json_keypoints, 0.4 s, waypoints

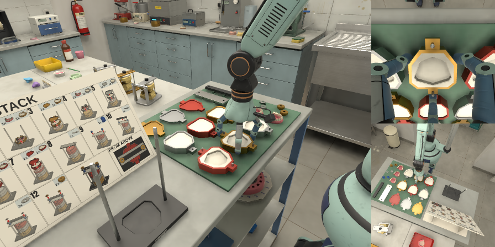R 340 56 31, 0 0 -100, 50 86 0, 94, tips 0 -50 147, 43 23 146, -58 33 147. Base. Camera 49 588 476, 59 -61 -53, -74 -67 -5
{"arm": {"points": [339.2, 56.1, 151.5, 310.9, 7.0, 31.2, 368.3, 105.9, 31.7], "thumb": [0.0, -50.4, 146.8], "index": [43.0, 23.3, 146.3], "middle": [-57.6, 32.6, 147.3]}, "base": [0.0, 0.0, 0.000]}

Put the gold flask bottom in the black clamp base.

{"arm": {"points": [339.4, 56.3, 159.5, 315.5, 13.9, 39.4, 363.7, 99.0, 39.6], "thumb": [0.0, -19.1, 138.8], "index": [-0.7, -0.1, 127.8], "middle": [-8.8, 4.9, 138.2]}, "base": [-0.2, 0.0, 0.000]}
